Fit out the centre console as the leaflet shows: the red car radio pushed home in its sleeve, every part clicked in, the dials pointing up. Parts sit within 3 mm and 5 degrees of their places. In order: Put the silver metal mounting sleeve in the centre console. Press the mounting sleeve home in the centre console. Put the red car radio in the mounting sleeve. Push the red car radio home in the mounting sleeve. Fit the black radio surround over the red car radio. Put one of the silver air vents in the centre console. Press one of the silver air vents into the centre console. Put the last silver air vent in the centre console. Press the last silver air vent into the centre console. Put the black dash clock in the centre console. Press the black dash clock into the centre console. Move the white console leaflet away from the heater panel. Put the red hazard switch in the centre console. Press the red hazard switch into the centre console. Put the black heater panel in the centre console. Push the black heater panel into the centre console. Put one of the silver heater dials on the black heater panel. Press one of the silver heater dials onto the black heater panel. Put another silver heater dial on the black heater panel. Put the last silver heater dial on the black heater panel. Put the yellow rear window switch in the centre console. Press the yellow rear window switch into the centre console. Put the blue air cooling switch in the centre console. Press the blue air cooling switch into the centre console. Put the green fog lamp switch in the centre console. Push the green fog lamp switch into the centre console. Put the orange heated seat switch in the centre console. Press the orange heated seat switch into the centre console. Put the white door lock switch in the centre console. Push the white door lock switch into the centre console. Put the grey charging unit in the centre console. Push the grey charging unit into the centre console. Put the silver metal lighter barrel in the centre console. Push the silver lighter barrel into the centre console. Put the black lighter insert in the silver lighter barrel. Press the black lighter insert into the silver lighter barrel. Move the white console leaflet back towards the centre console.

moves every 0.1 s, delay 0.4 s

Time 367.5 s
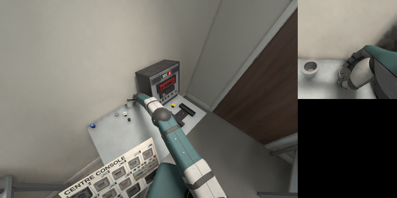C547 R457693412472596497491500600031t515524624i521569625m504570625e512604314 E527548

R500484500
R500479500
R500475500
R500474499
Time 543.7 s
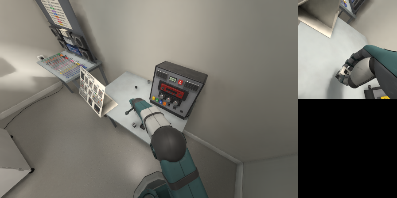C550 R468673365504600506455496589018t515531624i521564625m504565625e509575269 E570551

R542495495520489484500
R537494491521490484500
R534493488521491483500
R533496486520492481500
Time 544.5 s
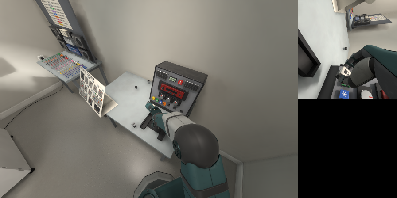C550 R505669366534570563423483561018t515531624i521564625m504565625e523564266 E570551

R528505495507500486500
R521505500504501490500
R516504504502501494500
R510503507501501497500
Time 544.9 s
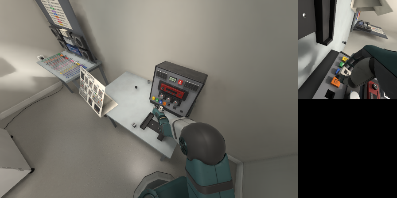C550 R521669360546542578415494553018t515531624i521564625m504565625e528565267 E570551

R507503507
R504502505500501500500
R503501503
R501500502
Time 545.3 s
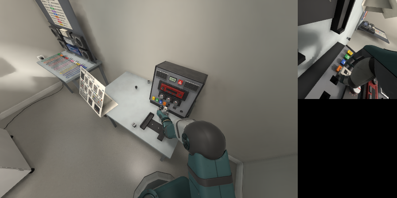C550 R529671361551532580415502553018t515531624i521564625m504565625e531568270 E570551

hold
hold
hold
R501500500499501501500
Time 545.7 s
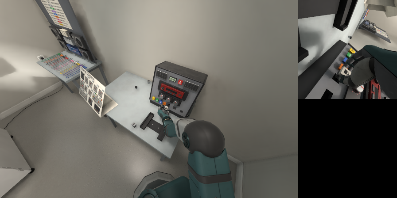C550 R531672363552531579416502554018t515531624i521564625m504565625e532570271 E570551

R502499501497501502500
R502499502496501503500
R501499502496502503500
R502499502496502503500
R502498502495502503500
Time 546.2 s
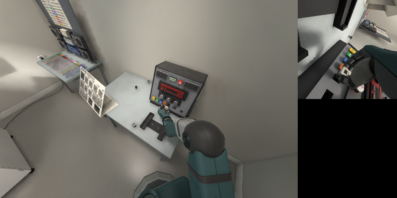C550 R531672363552533579416502555018t515531624i521564625m504565625e532570271 E570551

R502499502495502503500
R502499502496501502500
R502499503497501502500
R502500503
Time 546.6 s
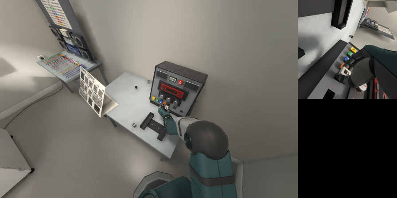C550 R532672364552540575417502556018t515531624i521564625m504565625e533568270 E570551

R502501503499501501500
R502501503
R501501503
R500500503
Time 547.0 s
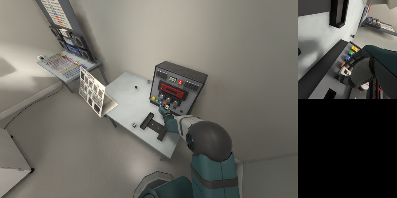C550 R533671365552546572419502558018t515531624i521564625m504565625e533566269 E570551

R500500503
R499500502
R499499501
R500499502501500499500
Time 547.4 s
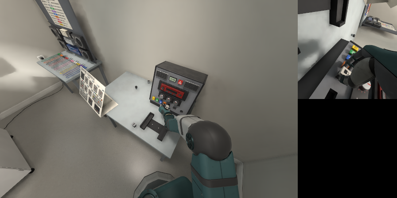C550 R533672366553546571419502558018t515531624i521564625m504565625e534567270 E570551

R500498502
R500499502502499499500
R501500501503499498500
R501501501503499498500
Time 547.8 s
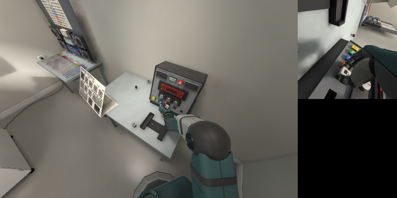C550 R533672367553546571419502558018t515531624i521564625m504564625e533567270 E570551

R500502501503499498500t500520494m501493497
R501502501504499498500
R501502502504499498500
R501502502504499498500
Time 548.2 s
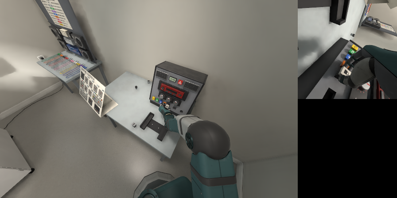C550 R534672367553543573418502558018t516531624i521564625m504564625e534568270 E570551

R502502502503499497500
R502503502503499497500
R502503502503500498500
R501503501504500498500
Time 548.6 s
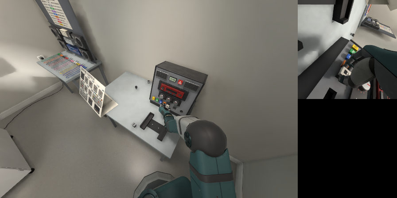C550 R534672368553538576418502557019t515530624i521563625m505564625e534570272 E570551

hold
hold
R500500500500500500500t502521493
hold
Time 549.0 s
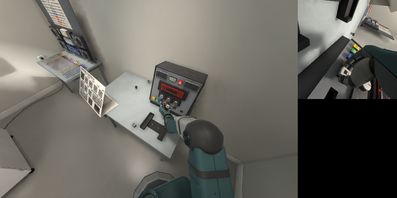C550 R535673369554533578418502556019t515530624i521563625m505564625e534572273 E570551

Rt502516495i499491497m500495498
Rt500505498i500497499m500498499
Rt500499500i500501500m500501500
Rt500497500i500503500m500503500
Rt500496500i500505500m500506500
Rt500493500i500508500m500509501
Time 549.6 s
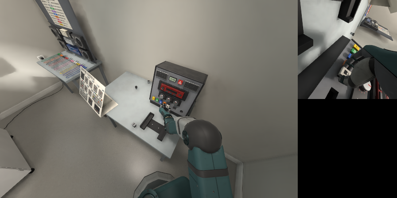C550 R535674369554531578417502556019t515530624i521563625m504564625e534574274 E570551

Ri500505500m500510501
R500500501t500497500i500505501m500511502
Ri500505501m500511502
Ri500505501m499511502
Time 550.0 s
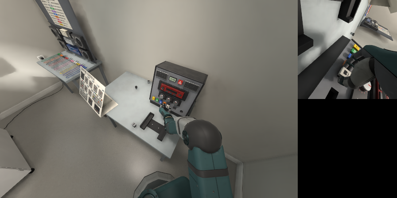C550 R535674369554531578417502556024t515526624i521566625m504565624e534574274 E570551

R499500501i501506501m499512502
R496498497m499513503
R493496492500499500500i501506501
R491496489500498500500m500509502
R493497489i500499500m500496500
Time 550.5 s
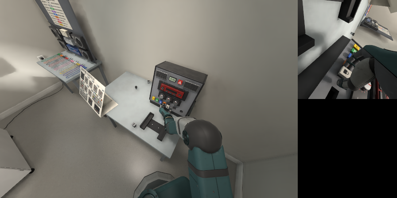C550 R535674368554531578417502556033t515521624i521569625m504569624e534574274 E570551

R496498493i499497500m501492499
Rm500491499
Ri500498500m500495499
hold
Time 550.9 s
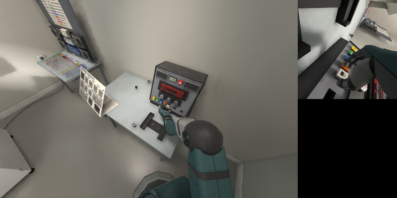C550 R533673365553531579417502555042t515521624i522575626m504581627e533572273 E570551

Rt501504500i500494500m500494500
R501500499i500494500
R502499498t500505500i500493500m500495500
R503499498t500505500i500493500m500494500
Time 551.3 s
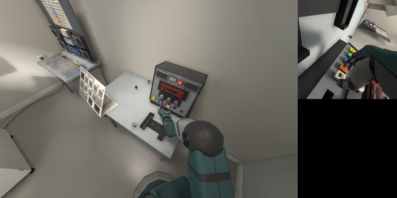C550 R531672364552531579416502555036t515521624i521572626m504573626e532571272 E570551

R504500499i500493500m500494500
R504501502500501500500t500505500i500493500m500494500
R505501505t500505500i500494500m500494500
R505502507500501500500t500505500m500495500
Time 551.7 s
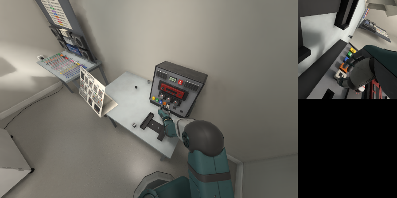C550 R532672363552531579416502555027t515525624i521566626m504567626e532570272 E570551

R505502507t500505500
R505502507500501500500t500505500
R504502506t500504499i500497499m500498499
R503502505t500502500i500500499m500500499
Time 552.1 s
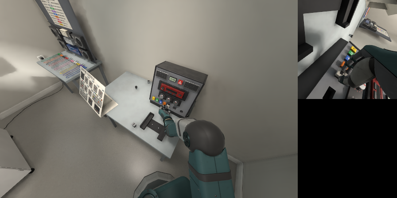C550 R534672364553531579417502556013t515531625i521558626m504560626e533571272 E570551

R504502505m500501500
R504502505i500502500
R504502505500501500500
Ri500503501m500502502
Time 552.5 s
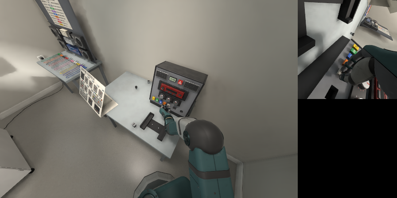C550 R535673367554531578418502557004t515536624i521556626m504556625e534573273 E570551

R505501504
Rm500503503
Ri500504502m500503503
R504501504t500494500i500510502m501510503
R500500498499500500500t500482500i500523501m501519502
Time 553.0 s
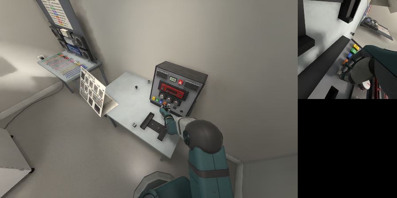C550 R536673368554531578418502557003t515537625i521555624m504555624e534573274 E570551

R493498491499499501500t500480500i499527500m501529501
R484498484497498503500i499525498m501526500
R477498479494497505500i500506499m500509499
R467500480489497507500i501497500m499497499
R459502483484497510500i501493501m499494500
